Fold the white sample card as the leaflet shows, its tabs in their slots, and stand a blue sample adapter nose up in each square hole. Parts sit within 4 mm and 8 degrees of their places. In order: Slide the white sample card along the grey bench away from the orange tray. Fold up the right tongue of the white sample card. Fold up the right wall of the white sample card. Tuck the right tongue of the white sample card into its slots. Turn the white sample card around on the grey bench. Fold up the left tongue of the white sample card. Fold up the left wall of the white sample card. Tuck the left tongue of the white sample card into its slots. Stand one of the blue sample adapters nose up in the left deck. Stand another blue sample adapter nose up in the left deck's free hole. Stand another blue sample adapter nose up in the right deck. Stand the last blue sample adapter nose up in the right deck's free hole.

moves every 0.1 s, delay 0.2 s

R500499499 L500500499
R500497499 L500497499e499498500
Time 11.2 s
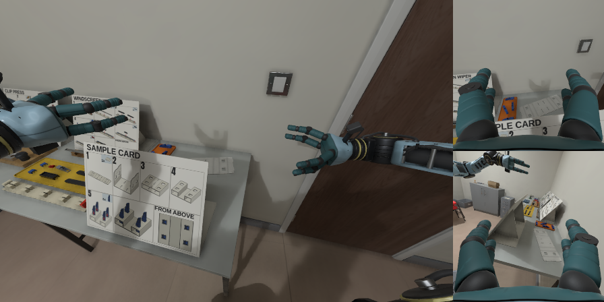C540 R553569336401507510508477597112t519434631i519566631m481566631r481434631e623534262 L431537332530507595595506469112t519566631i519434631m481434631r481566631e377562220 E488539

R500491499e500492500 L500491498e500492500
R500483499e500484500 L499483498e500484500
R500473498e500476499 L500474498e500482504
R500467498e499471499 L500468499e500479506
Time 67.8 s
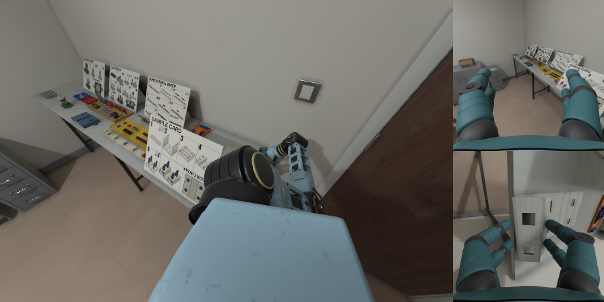C544 R551654387451583526427445540050t519467631i519533631m481534631r481467631e557607299 L399535214452507587588506548112t519566631i519434631m481434631r481566631e466562109 E420544

R492501504489500479500i500491499r500509499e504493513
R490502505486500473500t500499501i500500501m500500501r500499501
R488503507484500470500m500501501
R487504507484500470500
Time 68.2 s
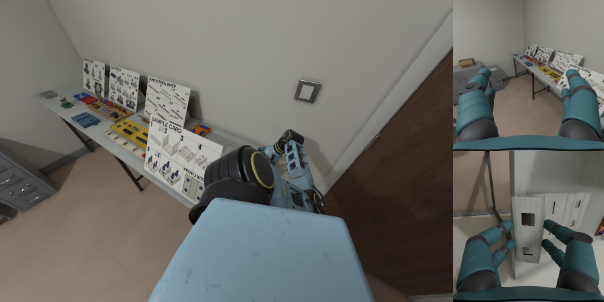C544 R550654387464591519420459543042t519471630i519529631m481529630r481471631e558605302 L399535214452507587588506548112t519566631i519434631m481434631r481566631e466562109 E420544

R489504507486501473500m500501500
R490503506488500477500
R494502504492500485500t499501500
Ri500499499
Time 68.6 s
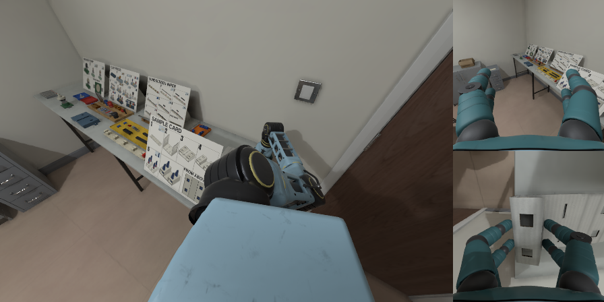C544 R547656389496600502412496547046t519469631i519531632m481531631r481468632e559601312 L399535214452507587588506548112t519566631i519434631m481434631r481566631e466562109 E420544

Rm500499500r500501499
R500500500500500499500
hold
Rr500501500
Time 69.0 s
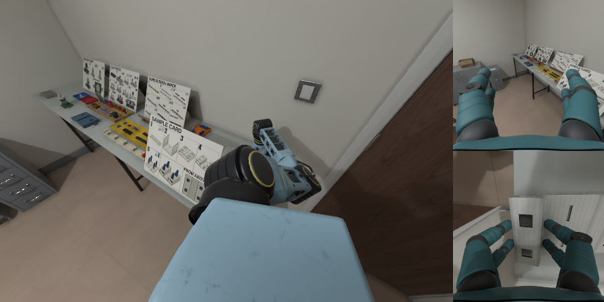C544 R546656389503600498412504547046t518469631i519531631m481532631r481469631e558600316 L399535214452507587588506548112t519566631i519434631m481434631r481566631e466562109 E420544

R500500500500500499500t500502500m500498500r500502500
R498500500498500497500
R496501501497500495500t501502500i500498500
R494502502496500493500m500498500
R493502503496500492500
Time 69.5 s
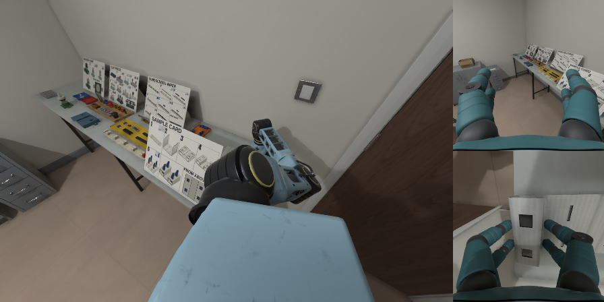C544 R546656390505600497412506547046t518469631i519531631m481531631r481469631e558599317 L399535214452507587588506548112t519566631i519434631m481434631r481566631e466562109 E420544

Rm500498500
R498500502498500496500
Rr500502500
hold
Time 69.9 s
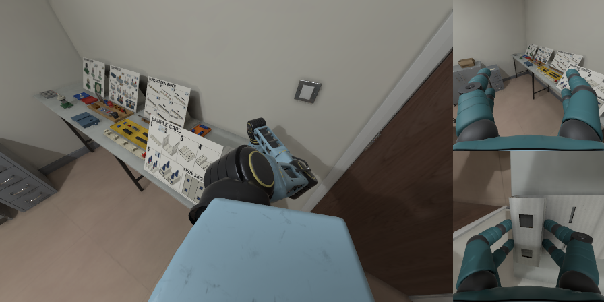C544 R544657390512599494413514547045t519469631i519531631m481531631r481469631e556599320 L399535214452507587588506548112t519566631i519434631m481434631r481566631e466562109 E420544

R500500500
Ri500498500
hold
R499500500500500499500t499502499
R498500501499500498500m500498499
R497501502498500496500
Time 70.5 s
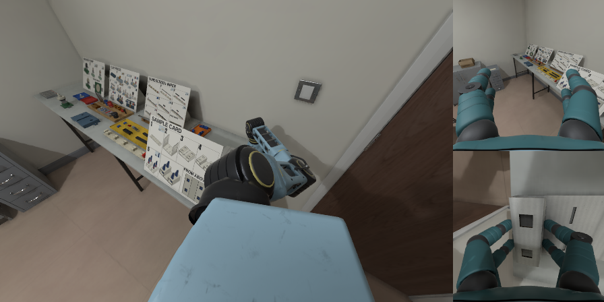C544 R544657391514599493413515547045t519470631i519531631m481531631r481469631e556599321 L399535214452507587588506548112t519566631i519434631m481434631r481566631e466562109 E420544

R497501502498500496500r500502499
R498501501498500496500t500501500
Rm500498500
Rr500502500
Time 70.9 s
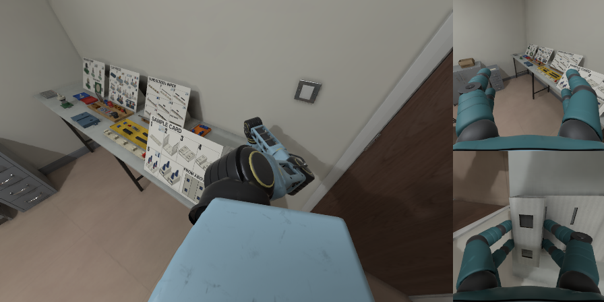C544 R543657391517598491414519547044t518470631i519530631m481530631r481470631e555598323 L399535214452507587588506548112t519566631i519434631m481434631r481566631e466562109 E420544

hold
Rt501501500
hold
Rt499500500i500502500m500502500r500500499
Rt499500500i500503500m500503500r500500499
Ri500505500m500504500r500501500
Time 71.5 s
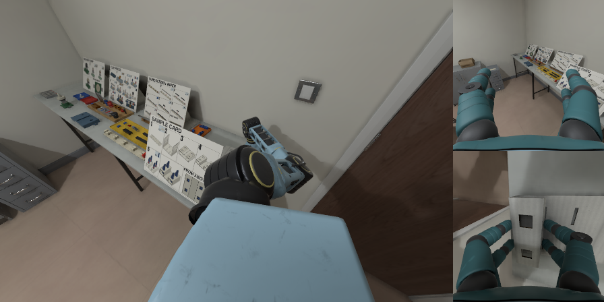C544 R543657391518598491414521546045t519469631i519530631m481530631r481469631e555598323 L399535214452507587588506548112t519566631i519434631m481434631r481566631e466562109 E420544

Rm500504500
Ri500501500r500500501
Ri500498500m500499500
Ri500497500m500497500
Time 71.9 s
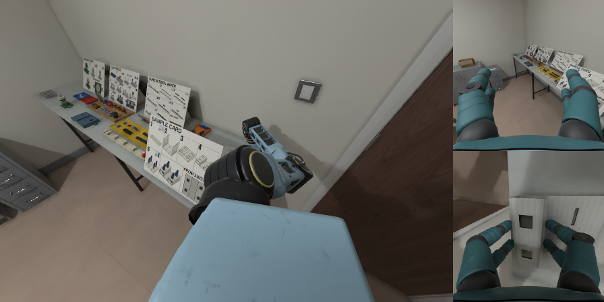C544 R543657391518598490414521546049t518469631i519535631m481534631r481469631e555598323 L399535214452507587588506548112t519566631i519434631m481434631r481566631e466562109 E420544

Ri500494500
Ri500493500m500496500
Ri500492500m500494500
Rm500497500
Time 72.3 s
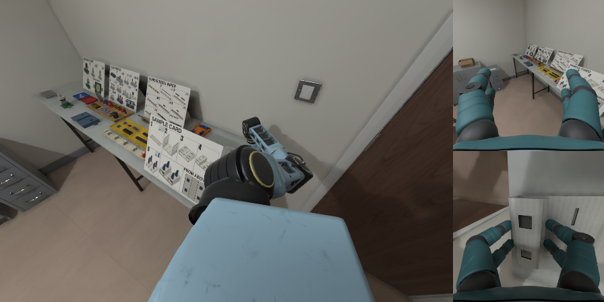C544 R543657391518598490414521546047t518469631i519532631m481533631r481468631e555598323 L399535214452507587588506548112t519566631i519434631m481434631r481566631e466562109 E420544

Ri500495499m500499500
Ri500498499m500501500
hold
hold
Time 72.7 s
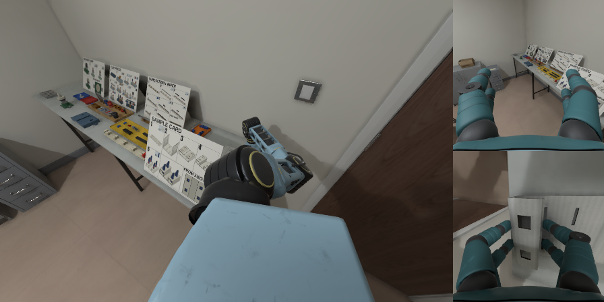C544 R543657391518598490414521546044t518468631i519528631m481530631r481468632e555598323 L399535214452507587588506548112t519566631i519434631m481434631r481566631e466562109 E420544

R503498497504500509500i500502500
R507496495509500517500t500499500i500499500m500499500r500499500
R511490494511500520500t500498500i500502500m500502500r500498500
R513485493510500518500t500495500i500503500m500504500r500495500
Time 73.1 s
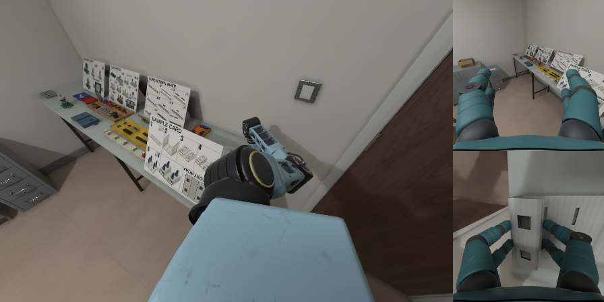C545 R544657391511599494413513547045t518468631i519530631m481531631r481468631e556599320 L399535214452507587588506548112t519566631i519434631m481434631r481566631e466562109 E420544

R511479494509500516500t500492500i500510500m500508500r500492500
R508476495508500515500t501492500i500511500r500494500
R505476497508500514500t501497500m500506500
R503478498507500513500i500503500
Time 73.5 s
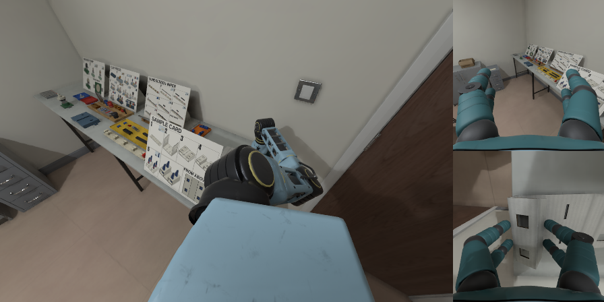C544 R546651389492600504412491547060t518461631i519537631m481536631r481462632e560600311 L399535214452507587588506548112t519566631i519434631m481434631r481566631e466562109 E420544

R502485499505500510500
hold
hold
R500499500
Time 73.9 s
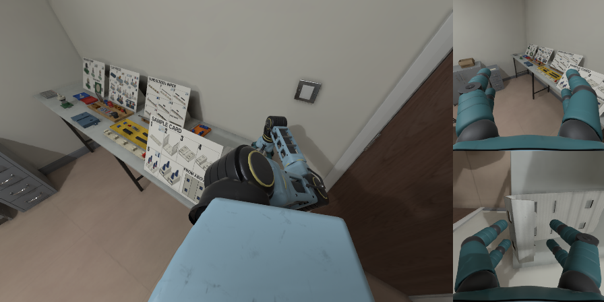C544 R547646389481598510414479546064t519460631i519540631m481539631r481461632e561601308 L399535214452507587588506548112t519566631i519434631m481434631r481566631e466562109 E420544

hold
hold
R505498497505499508500t500505500i500495500m500495500r500505499
R511497495509498517500e496510483
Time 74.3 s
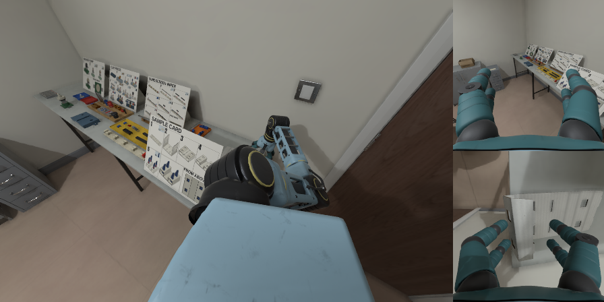C544 R547646389480597511414477546063t519460631i519540631m481539631r481461632e561601307 L399535214452507587588506548112t519566631i519434631m481434631r481566631e466562109 E420544

R516499492512498522500t500505500i500495500m500495500r500505500
R520501490512499523500t500503500i500495500m500495500r500505500
R522506489511500520500t500511499i500484498m500484498r500516498
R522510489509500516500t500504500i500495500m500495500r500505500
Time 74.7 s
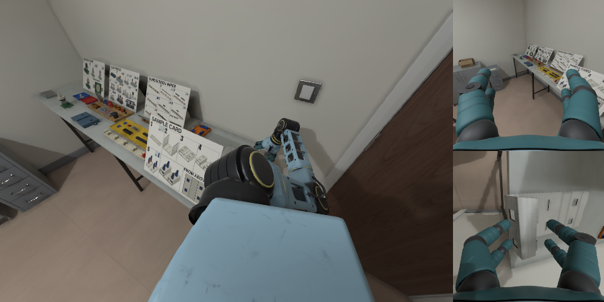C544 R551645387459589521421454541052t519466631i519534631m481534631r481467631e559604302 L399535214452507588588506547112t519566631i519434631m481434631r481566631e466562109 E420544

R516512492507500512500t500499500i500501500m500502500r500498500
R509511495504500508500m500507501
R503508498503500505500
R500506500501500502500
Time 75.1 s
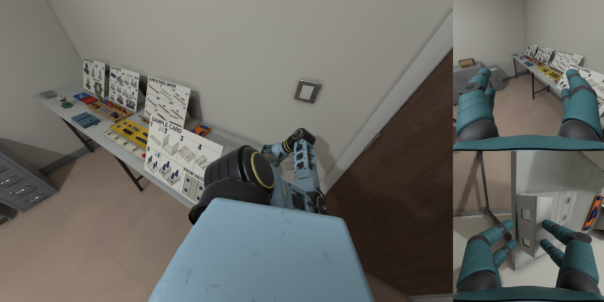C544 R555648385448581527428441537046t519468631i519531631m481531631r481469631e558606299 L399535214452507588588506547112t519566631i519434631m481434631r481566631e466562109 E420544

R497504501499500498500
R495503503497500494500
R493503504496500492500
R492504504496500492500
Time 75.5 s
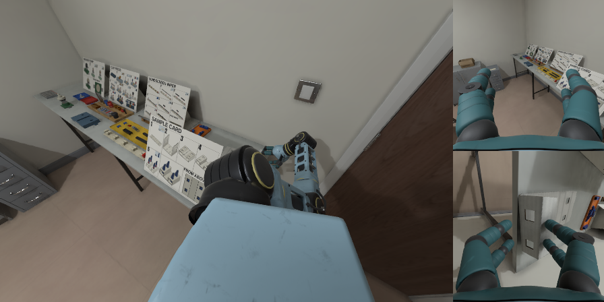C544 R555650385449582526427443537050t519467631i519533631m481533631r481467631e558606299 L399535214452507587588506548112t519566631i519434631m481434631r481566631e466562109 E420544

R491506504
R491507504499500498500
R492508504500500500500
R493508504501500502500i500500501
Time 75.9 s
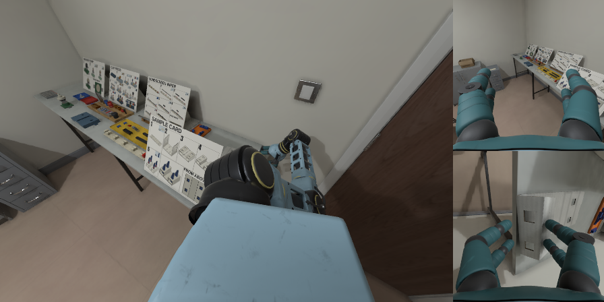C544 R552652387453585524424448539050t519467631i519533631m481533631r481467631e558606300 L399535214452507587588506548112t519566631i519434631m481434631r481566631e466562109 E420544

R495506503
hold
hold
Rm500499500
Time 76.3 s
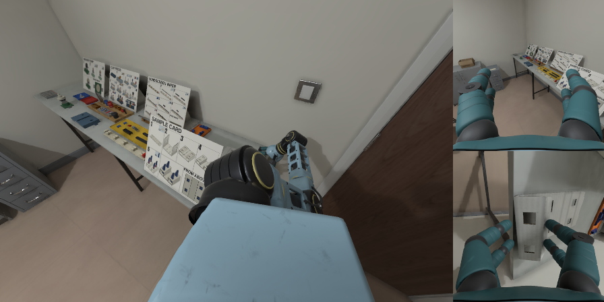C544 R551653387452584525425446538051t519467631i519534632m481534631r481467631e557607300 L399535214452507587588506548112t519566631i519434631m481434631r481566631e466562109 E420544

R500501500i500499500
hold
hold
hold
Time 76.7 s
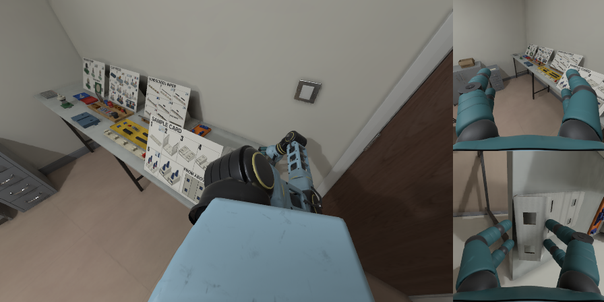C544 R551654388452584525425446538051t519467631i519534632m481534631r481467631e557607301 L399535214452507587588506548112t519566631i519434631m481434631r481566631e466562109 E420544

Ri500498499
R501501500
hold
hold
hold
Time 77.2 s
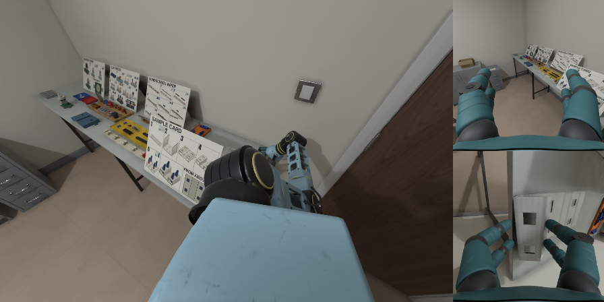C544 R551654387452584525425446538050t519467631i519533631m481534631r481467631e557607301 L399535214452507587588506548112t519566631i519434631m481434631r481566631e466562109 E420544

Rt500502500i500496500m500496500r500503500
Rt500509499i500486498m500486498r500514498
Rt500517496i500475493m500474493r500525493
Rt500518495i500472491m500472491r500528491
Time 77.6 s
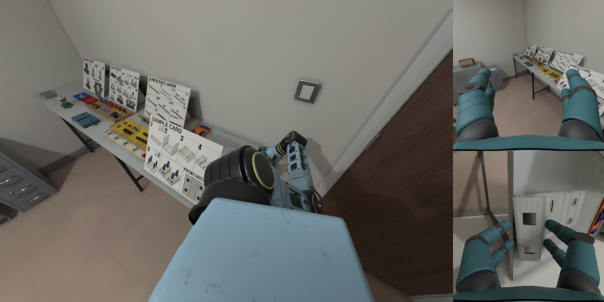C544 R551654387452584525425446538045t519469631i519530631m481531631r481470631e557607301 L399535214452507587588506548112t519566631i519434631m481434631r481566631e466562109 E420544

Rt500499500i500502500m500502500r500498500
Rt500497501i500504501r500496501
Ri500506502m500505501
Rt500498501m500503501r500497501
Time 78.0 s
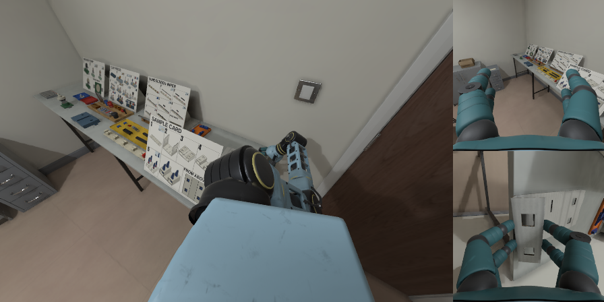C544 R551654387452584525425446538042t519470631i519529630m481529631r481471631e557607300 L399535214452507587588506548112t519566631i519434631m481434631r481566631e466562109 E420544

Ri500502501r500499500
Rt500501500i500499500r500501500
Rm500499500r500501500
hold
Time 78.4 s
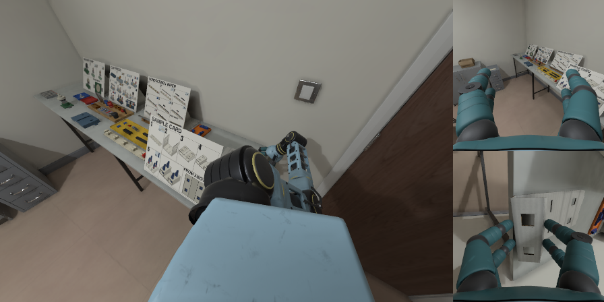C544 R551654387452584525425446538048t519468632i519532632m481532631r481469631e557607301 L399535214452507587588506548112t519566631i519434631m481434631r481566631e466562109 E420544

R499500500499500499500i500498500m500498500
R496502501497500493500
R493503503493500487500i500497499m500497500
R490504505490500479500e502495514
R489504506487500475500
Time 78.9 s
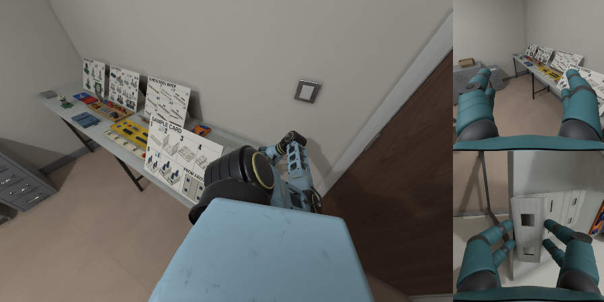C544 R550654388457587522422451540046t519470631i519531631m481532631r481470631e557606301 L399535214452507587588506548112t519566631i519434631m481434631r481566631e466562109 E420544

R488505506486500473500
R489504506487500474500i500498500
R492503505491500481500m500498499
R496502503495500488500
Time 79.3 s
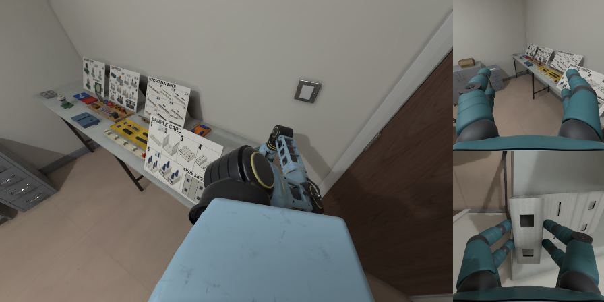C544 R547656389482598509413480544044t519469631i519530631m481530632r481469631e558604308 L399535214452507587588506548112t519566631i519434631m481434631r481566631e466562109 E420544

hold
Ri500499500
Rt500501499
R500500500r500501499
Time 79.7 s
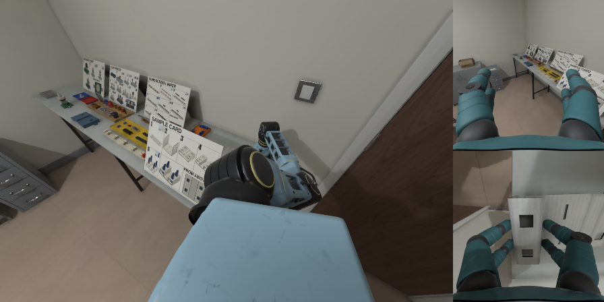C544 R546656390492600505411491545044t519469631i519530631m481530631r481469631e558602311 L399535214452507587588506548112t519566631i519434631m481434631r481566631e466562109 E420544

hold
R498500501498500496500
R497501501496501492500t500502500i500500501r500502500
R496502502494501488500
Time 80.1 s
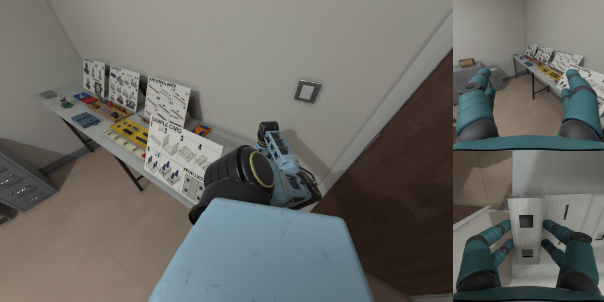C544 R546657390493600504411492545044t519469631i519530631m481530631r481469631e558602312 L399535214452507587588506548112t519566631i519434631m481434631r481566631e466562109 E420544

R496502502493500487500m500499500
R496502502493500486500
R497502501493500487500i500499499
R498501501495500490500
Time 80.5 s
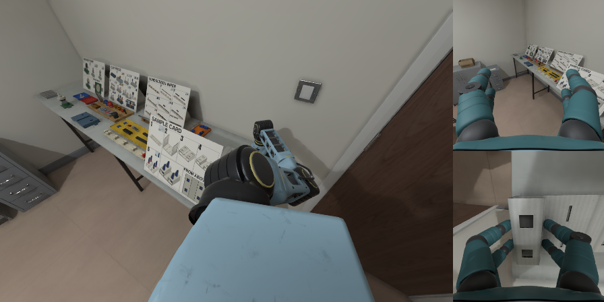C544 R545657390504600498411504546045t519469631i519531632m481530631r481469631e557600317 L399535214452507587588506548112t519566631i519434631m481434631r481566631e466562109 E420544

hold
hold
Ri500498500
Rt499503501r500503500
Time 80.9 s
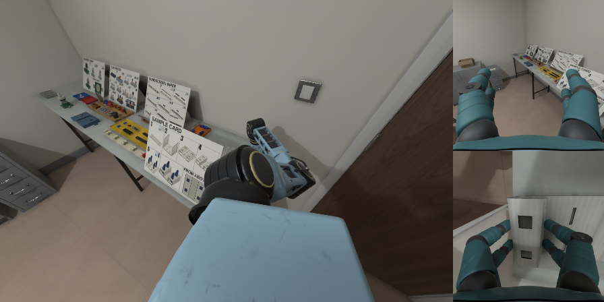C544 R545657390514599493412515545045t519469631i519531631m481531631r481469631e556599320 L399535214452507587588506548112t519566631i519434631m481434631r481566631e466562109 E420544

hold
Rm500498501
R500501500500500501500
R500501500501500503500t500502499i500498500
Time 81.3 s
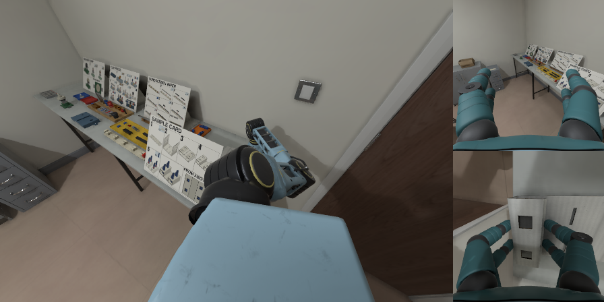C544 R545657390514599493412516545044t518470632i519531631m481531631r481470631e556599320 L399535214452507587588506548112t519566631i519434631m481434631r481566631e466562109 E420544

R499501500m500498500
R498502500501500501500t501501499r500502499
R498502501500500500500i500498500
hold
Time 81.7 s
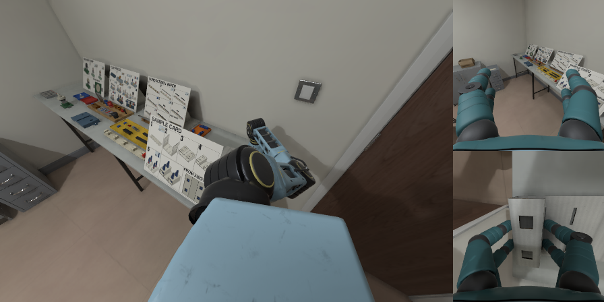C544 R545658391512599494412514545044t518471631i519530631m481530632r481470631e556600320 L399535214452507587588506548112t519566631i519434631m481434631r481566631e466562109 E420544

R499501500
Rm500498499
Rr500502500
hold
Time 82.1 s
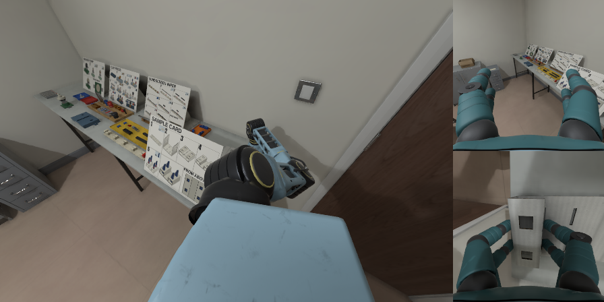C544 R544658391512599494412514545044t519470631i519530631m481530631r481470631e555600320 L399535214452507587588506548112t519566631i519434631m481434631r481566631e466562109 E420544

hold
R499501500499500498500
R498501501498500497500t500501500
R498501501498500495500m500499500
R498501501498500495500r500502500
R498501501t500501499
